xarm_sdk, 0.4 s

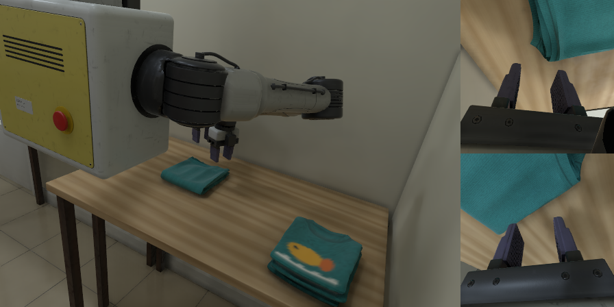R 457 -84 106, -1 0 -100, 91 -41 -1, 44. L 550 56 108, -1 0 -100, -92 40 1, 44. Base. Camera -393 -521 533, 83 39 -40, 47 -87 12
right.set_servo_cartesian([457.2, -83.8, 105.6, -179.3, 0.1, 66.1])
right.set_gripper_position(397)
left.set_servo_cartesian([549.6, 56.3, 107.7, 179.4, -0.3, -113.8])
left.set_gripper_position(396)
base.move(0.0, 0.0, 0.0)

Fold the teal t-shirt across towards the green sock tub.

right.set_servo_cartesian([422.0, -87.9, 101.3, -179.9, 0.0, 52.6])
left.set_servo_cartesian([548.2, 47.2, 102.9, 179.5, 0.1, -126.8])
base.move(-0.1, 0.2, 0.0)
